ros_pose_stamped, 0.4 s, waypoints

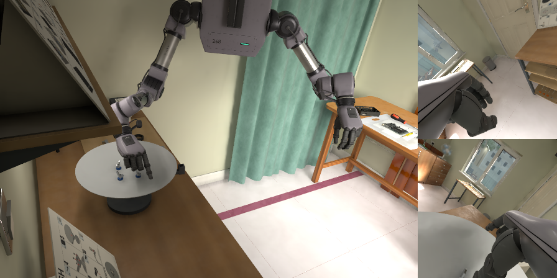R 600 -282 189, 23 19 -95, 73 61 30, 70, tips 15 -13 123, 25 101 126, 5 44 74, -11 40 66, -27 38 59. L 462 419 307, 0 0 -100, -98 -20 0, 23, tips 15 -28 124, 22 -66 125, 5 -65 125, -11 -40 66, -27 -38 60. Base. Camera 1473 -64 857, -87 1 -50, -5 99 9
right_pose: {position: {x: 0.6000, y: -0.2819, z: 0.1892}, orientation: {x: 0.417, y: 0.896, z: 0.138, w: 0.063}}
right_gripper: {position: 0.0698}
right_thumb: {thumb_x: 0.0152, thumb_y: -0.0125, thumb_z: 0.1229}
right_index: {index_x: 0.0255, index_y: 0.1010, index_z: 0.1258}
right_middle: {middle_x: 0.0050, middle_y: 0.0435, middle_z: 0.0739}
right_ring: {ring_x: -0.0113, ring_y: 0.0403, ring_z: 0.0658}
right_little: {little_x: -0.0270, little_y: 0.0376, little_z: 0.0595}
left_pose: {position: {x: 0.4616, y: 0.4192, z: 0.3073}, orientation: {x: -0.773, y: 0.634, z: 0.000, w: 0.001}}
left_gripper: {position: 0.0230}
left_thumb: {thumb_x: 0.0152, thumb_y: -0.0279, thumb_z: 0.1238}
left_index: {index_x: 0.0222, index_y: -0.0662, index_z: 0.1251}
left_middle: {middle_x: 0.0050, middle_y: -0.0655, middle_z: 0.1252}
left_ring: {ring_x: -0.0113, ring_y: -0.0399, ring_z: 0.0659}
left_little: {little_x: -0.0270, little_y: -0.0376, little_z: 0.0596}
base: {forward: 0.0000, left: 0.0000, turn_left: 0.000}

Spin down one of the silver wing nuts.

right_pose: {position: {x: 0.5817, y: -0.2793, z: 0.1804}, orientation: {x: 0.417, y: 0.896, z: 0.137, w: 0.063}}
right_thumb: {thumb_x: 0.0152, thumb_y: -0.0127, thumb_z: 0.1231}
right_index: {index_x: 0.0261, index_y: 0.1045, index_z: 0.1242}
right_middle: {middle_x: 0.0050, middle_y: 0.0435, middle_z: 0.0740}
right_ring: {ring_x: -0.0116, ring_y: 0.0404, ring_z: 0.0650}
right_little: {little_x: -0.0271, little_y: 0.0377, little_z: 0.0590}
left_pose: {position: {x: 0.4614, y: 0.4193, z: 0.3072}, orientation: {x: -0.773, y: 0.634, z: 0.000, w: 0.001}}
left_thumb: {thumb_x: 0.0152, thumb_y: -0.0280, thumb_z: 0.1242}
left_index: {index_x: 0.0222, index_y: -0.0660, index_z: 0.1251}
left_middle: {middle_x: 0.0050, middle_y: -0.0654, middle_z: 0.1252}
left_ring: {ring_x: -0.0115, ring_y: -0.0398, ring_z: 0.0657}
left_little: {little_x: -0.0271, little_y: -0.0378, little_z: 0.0600}
